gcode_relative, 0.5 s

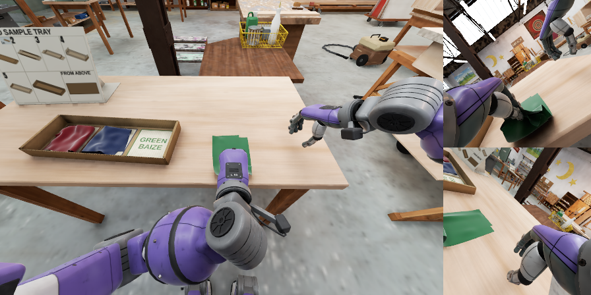R 488 -222 940, 7 4 -100, 90 43 8, 40, tips 15 19 124, 21 74 126, 4 74 126, -13 75 122. L 393 -26 909, 49 2 -87, -87 -2 -49, 0, tips 15 -43 125, 21 -54 127, 2 -52 126, -12 -47 122. Base. Camera 171 3 1274, 62 3 -79, 4 -100 0

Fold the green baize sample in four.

T1 G91 G1 X0.0 Y0.0 Z0.0 A0.0 B0.0 C0.0 S39.7
T2 G91 G1 X45.1 Y0.6 Z15.3 A-0.5 B16.3 C-0.2 S0.0
